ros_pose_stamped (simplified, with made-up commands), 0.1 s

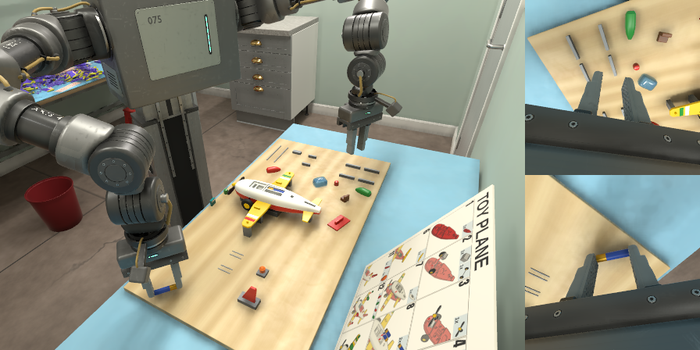R 537 -309 839, 0 -1 -100, -30 -95 1, 42. L 524 262 919, 0 0 -100, -12 -99 0, 27. Camera 986 -390 1364, -67 49 -56, 62 79 -4
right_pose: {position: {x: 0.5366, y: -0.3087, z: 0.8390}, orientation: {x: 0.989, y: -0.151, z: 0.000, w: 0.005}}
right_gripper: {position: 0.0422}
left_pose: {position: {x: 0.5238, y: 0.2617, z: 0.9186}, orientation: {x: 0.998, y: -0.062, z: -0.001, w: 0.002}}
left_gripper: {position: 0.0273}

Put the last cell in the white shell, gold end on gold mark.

right_pose: {position: {x: 0.5326, y: -0.2844, z: 0.8758}, orientation: {x: 0.983, y: -0.185, z: 0.000, w: 0.005}}
right_gripper: {position: 0.0323}
left_pose: {position: {x: 0.5236, y: 0.2619, z: 0.9188}, orientation: {x: 0.998, y: -0.062, z: 0.000, w: 0.002}}
